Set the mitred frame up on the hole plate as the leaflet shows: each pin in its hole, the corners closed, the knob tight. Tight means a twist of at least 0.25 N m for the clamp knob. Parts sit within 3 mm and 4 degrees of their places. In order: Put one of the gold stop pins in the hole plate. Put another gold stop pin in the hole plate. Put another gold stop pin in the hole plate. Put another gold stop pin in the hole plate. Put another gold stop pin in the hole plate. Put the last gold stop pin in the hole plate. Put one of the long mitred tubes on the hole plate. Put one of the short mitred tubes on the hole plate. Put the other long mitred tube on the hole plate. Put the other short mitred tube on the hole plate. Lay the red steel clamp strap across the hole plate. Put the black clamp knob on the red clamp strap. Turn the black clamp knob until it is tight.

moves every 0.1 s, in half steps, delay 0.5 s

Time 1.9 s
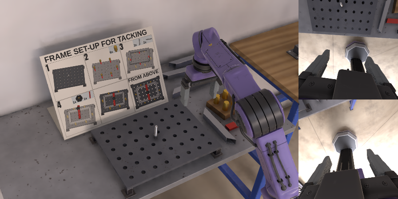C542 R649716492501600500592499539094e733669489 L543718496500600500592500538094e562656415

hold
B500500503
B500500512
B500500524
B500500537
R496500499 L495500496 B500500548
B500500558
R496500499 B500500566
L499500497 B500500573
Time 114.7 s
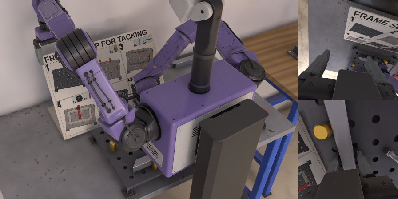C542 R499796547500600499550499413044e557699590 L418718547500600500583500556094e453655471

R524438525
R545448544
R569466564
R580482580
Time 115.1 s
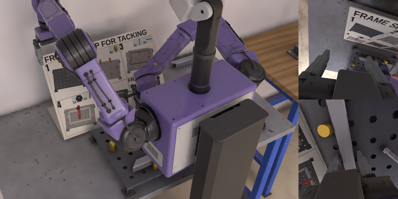C542 R499792547500600499550500413044e559697590 L418718547500600500583500556094e453655471

R589492590
R591498595
R596500595501502498500
R597500595
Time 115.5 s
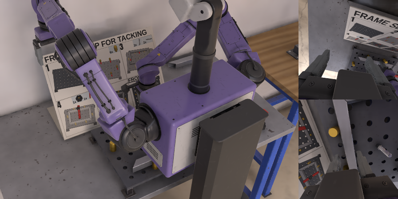C542 R502782550499600499550500414044e567691591 L417719547500600500583500556094e453655471

R600502594
R603504593
R604508596
R606508596
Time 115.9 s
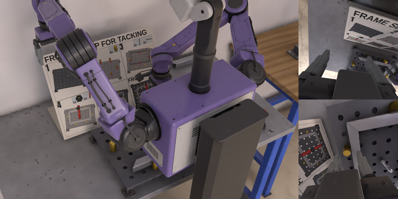C542 R516779564499600499550500414044e587690594 L418718547500600500583500556094e453655471

R602506595
R596504595
R586506602
R576510610
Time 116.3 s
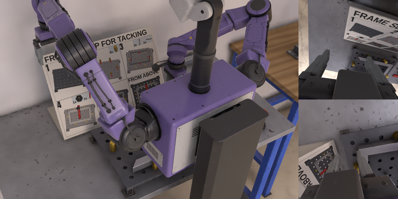C542 R532779579499600499550500413044e609692592 L418718547500600500583500556094e453655471

R562510620
R549510625
R532510629
R515512633
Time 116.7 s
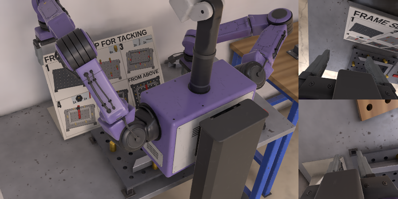C542 R548780595499600499550500413044e629699585 L418718547500600500583500556094e453655471

R498512633
R488514631
R483516627
R482516624502502501500
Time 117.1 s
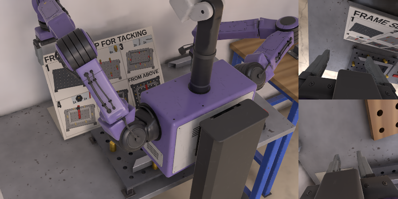C542 R559781613499600499550499413044e634704582 L418718547500600500583500556094e453655471

R478518618
R473518614
R474522602
R476526587
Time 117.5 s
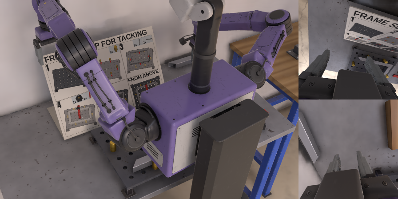C542 R560784635500600498549499413044e624700588 L418718547500600500583501556094e453655471

R481534568
R486540550
R494544532
R497542518
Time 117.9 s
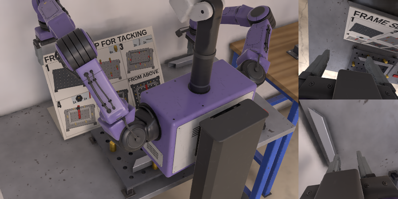C542 R557786654500600498549498413044e609701595 L418718547500600500583501556094e453655471

R501534509
R499524504
R499512502
hold
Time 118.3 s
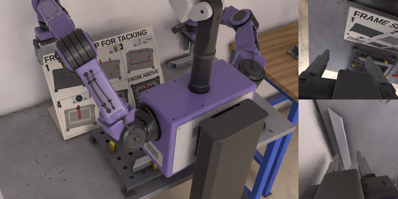C542 R554791667500600498549499413044e596708599 L418718547500600500583501556094e453655471

hold
hold
R500508500
R500518500
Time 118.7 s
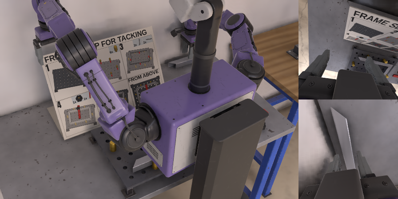C542 R553797669500600499549499413044e592713600 L418718547500600500583500556094e453655471

R500532500
R500540500
R500544500
R500540500
R499530502
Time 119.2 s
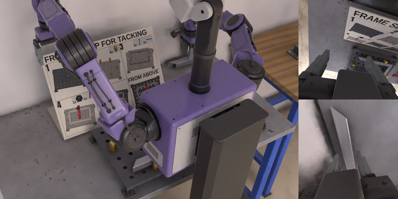C542 R553798669499600499549499413044e592714600 L418718547500600500583500556094e453655471

R498522499
hold
hold
hold
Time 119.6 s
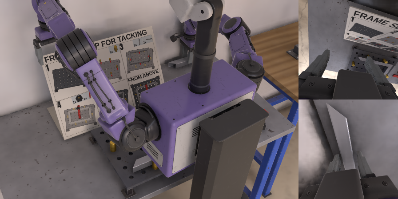C542 R553805669500600499549499413044e590717600 L418718547500600500583500556094e453655471

hold
R500500500500500500460
R500500500500500500460
R500500500500500500471
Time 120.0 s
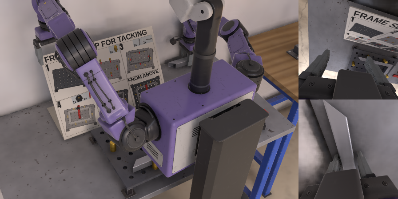C542 R553808669500600499549499413044e589720600 L418718547500600500583500556094e453655471

hold
hold
hold
hold
hold
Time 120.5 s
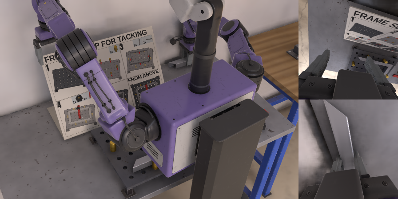C542 R553808669500600499549499413029e589720600 L418718547500600500583500556094e453655471

R500494500
R502484501
R503470499
R501454496
R503440493
R505428487
R510420480
R514418471
R516420465
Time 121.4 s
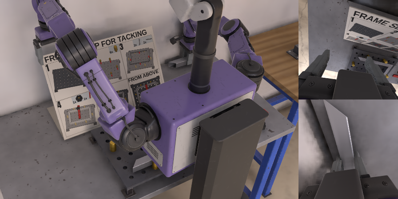C542 R553807669499600499549499413030e590719600 L418718547500600499583501556094e453655471

R516426461
R514436465
R513446468
R510456476
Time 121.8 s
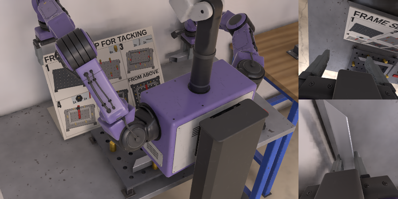C542 R554797668499600499549500413030e595712599 L418718547500600499583500556094e453655471

R507464481
hold
R500486494
hold
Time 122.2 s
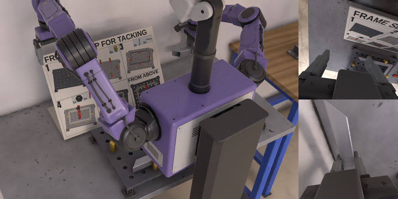C542 R557784662499600500549500413030e604703597 L418718547500600499583500556094e453655471

hold
hold
hold
hold
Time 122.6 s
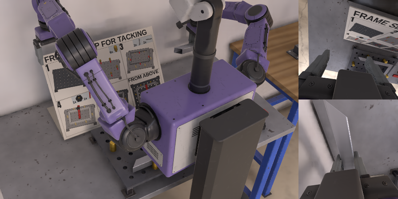C542 R558778659499600499549500413030e609700595 L418718547500600499583500556094e453655471

hold
R501496498
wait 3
B497500501
B488500506
B474500512
B461499519
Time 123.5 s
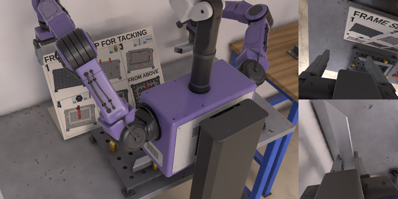C542 R558778658499600499549499413030e609699595 L418718547500600499583501556094e453655471

B450499525
R501490492 L503494486 B441498529
B435498530
B433498531
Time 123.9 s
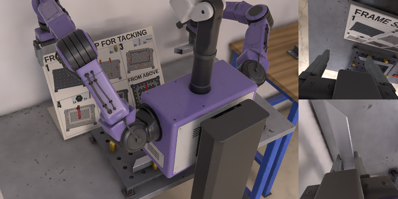C542 R558779657500600498549499413030e609699593 L418719545500600499582501557094e454655469

B435498529
B439498528
B446499524
B456499519
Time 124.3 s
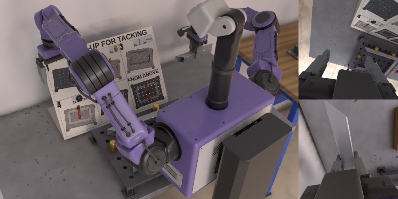C542 R558778639500600499556499417030e613699582 L427718517500600499578500562094e466655448

B469500514
R499502504 L497502507 B483500509
hold
hold
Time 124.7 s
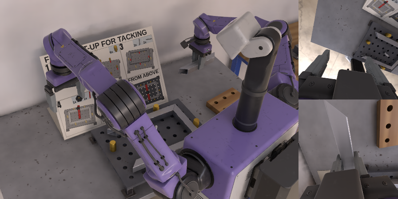C542 R560778618499600499562500422030e619699566 L440718485500600500573500569094e485655419

hold
hold
hold
R500494489
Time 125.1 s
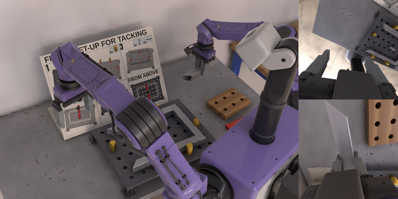C542 R562777609499600499565500424030e624699557 L447718472500600500570500571094e496655405

R493494484
R487496473
R483496463
R479496451500494500500
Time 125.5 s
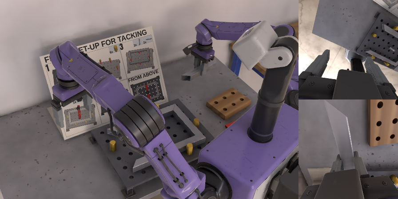C542 R561778610500600499565499424030e623699557 L446718473500600499570501571094e496655405

R474496442500488500500
R467494431500480500500
R462492422500474500500
R456488411500468500500
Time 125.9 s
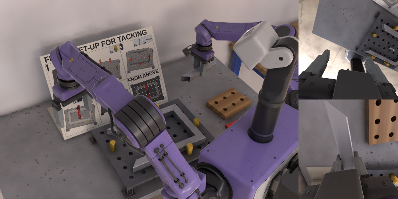C542 R560778607500600499565499424030e624699557 L446718473500600499570501571094e496655405

R453486403500466500500
R449484396498462499500
R446484394500462500500
R444482393500460500500
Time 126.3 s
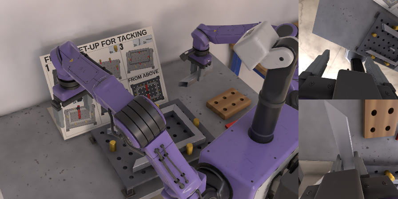C542 R556777598500600499570500429030e625697557 L446718473500600499570501571094e496655405

R443484395500462500500
R440486396498460499500
R438490397498460499500
R436492403499460502500
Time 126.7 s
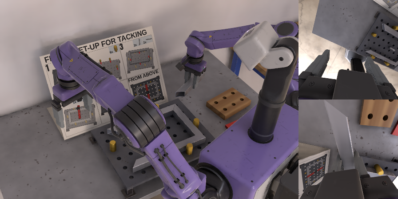C542 R548776582500600499583500444030e624695556 L446718473500600499570501571094e496655405

R432492406499462502500
R430492407499462502500
R427494408500462500500
R421498412500460500500
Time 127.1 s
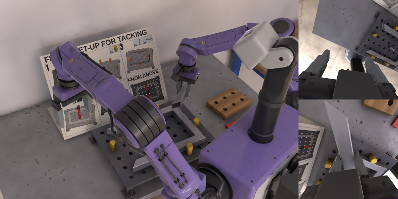C542 R538773565501600499593499464030e619691555 L446718473500600499570501571094e496655405

R420500416500460500500
R417500417499460502500
R415496416499462502500
R411494415499462502500
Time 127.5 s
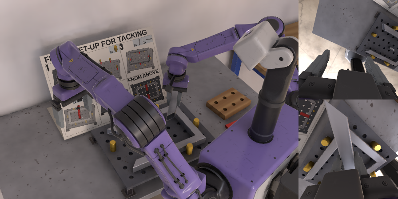C542 R527773549500600499599499486030e608689553 L446718473500600499570501571094e496655405

R407494415499462502500
R408496418501460503500
R410496423501460503500
R413502426499462502500
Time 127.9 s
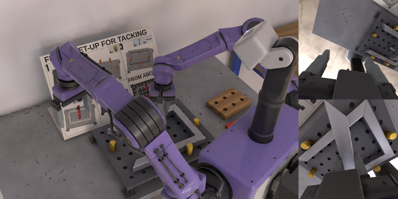C542 R514773535501600499600499509030e594689550 L446718473500600499570501571094e496655405

R418508430500466500500
R424520437499474502500
R434530445501484503500
R453540462501492503500
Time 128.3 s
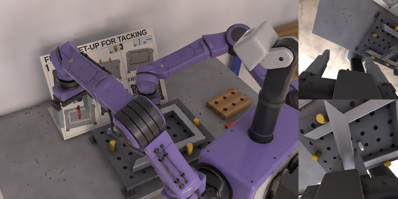C542 R499772521501600499595499531030e578691542 L446718473500600499570501571094e496655405

R471546475
R487544490
R496540499
R501530503
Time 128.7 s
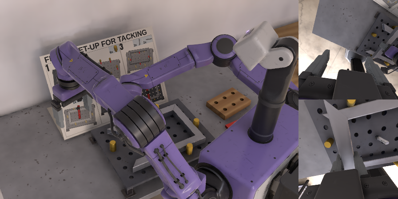C542 R486775509501600499588499548030e565695533 L446718473500600499570501571094e496655405

R501522503
R502512501
hold
hold
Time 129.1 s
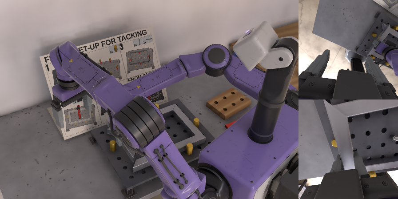C542 R481782505501600499587500550030e559702527 L446718473500600499570500571094e496655405

hold
R500500500
R498502499
R497506497
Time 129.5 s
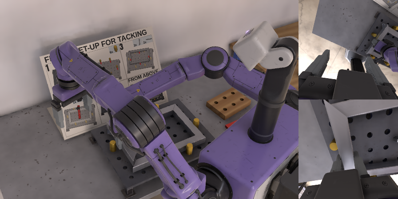C542 R481786505501600500587500550030e558704527 L446718473500600499570500571094e496655405

R497506497
R499504497
R500502500
hold
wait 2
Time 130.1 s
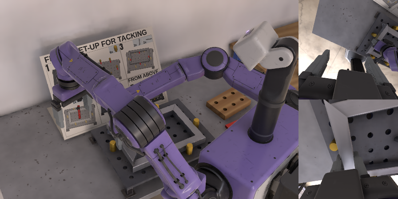C542 R481787505501600499587500550030e558705527 L446718473500600499570500571094e496655405

R502500501
R502504501
R502508501
R503508499
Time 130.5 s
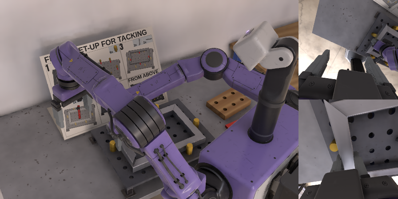C542 R480788505500600500587500550030e557705527 L446718473500600499570500571094e496655405

R503506499
hold
hold
hold
hold
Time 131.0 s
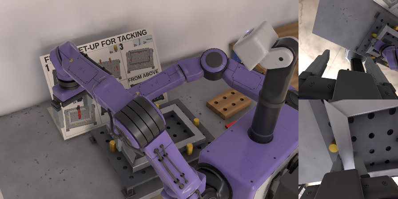C542 R480789505500600500587500550030e557706527 L446718473500600499570500571094e496655405

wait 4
R503506499
R501512498
R501518498
R500518500
R499518502
R499516502
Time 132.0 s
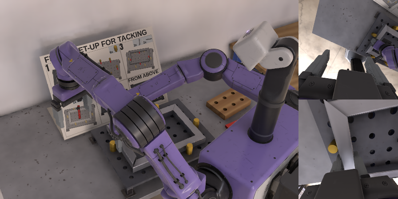C542 R481790505500600499587500550030e557706527 L446718473500600499570500571094e496655405

R500514500
R500510500
hold
hold
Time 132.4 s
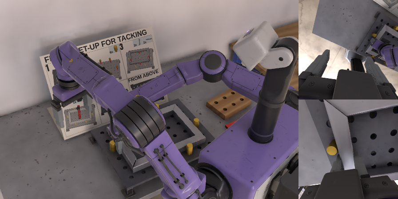C542 R481793504501600500587500550030e557708527 L446718473500600499570500571094e496655405

hold
hold
R502500501
hold
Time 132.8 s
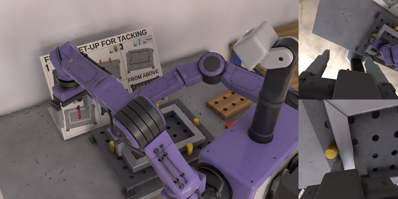C542 R481795505501600499587500550030e557710526 L446718473500600499570500571094e496655405

R504502500
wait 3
R500504500500498500515
R500504500500498500511
hold
hold
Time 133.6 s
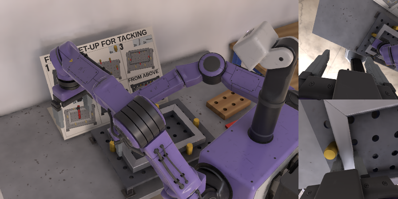C542 R481796505501600499587500550030e557710527 L446718473500600500570500571094e496655405

hold
hold
R503490499e501486498
R503478499
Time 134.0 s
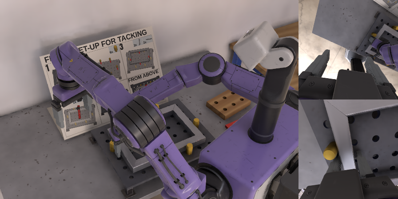C542 R481796505501600499586500550041e557710527 L446718473500600500570500571094e496655405

R502462501
R502448501
R502432501500502500500
R507420505500506500500
R527416519500516500500
R550424537501526498500
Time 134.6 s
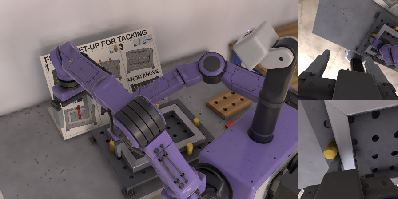C542 R481795505500600499586500550041e557709527 L446718473500600500570500571094e496655405

R574442558500532500500
R593464570500536500500
R606484575498538499500
R611496577499540497500
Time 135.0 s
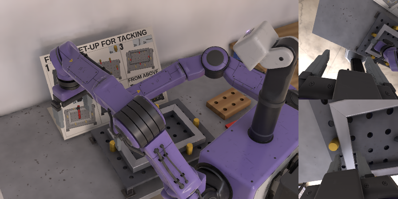C542 R481785505500600499587500550041e558703527 L446718473500600499570500571094e496655405

R611502577499540497500
R609502578501540498500e604478548
R608502580501540498500
R609502583501540498500
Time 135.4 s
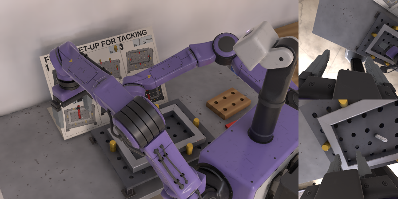C542 R491775513500600500594500535041e569694536 L446718473500600500570500571094e496655405

R610502581499538497500
R611500577499538497500
R613502573499538497500
R612504569501540498500
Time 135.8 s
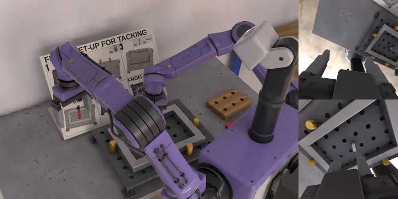C542 R509774525499600499599501513041e586690547 L446718473500600500570500571094e496655405

R616506564501540498500
R621506557501540498500
R630506552501540498500
R635508546501540498500
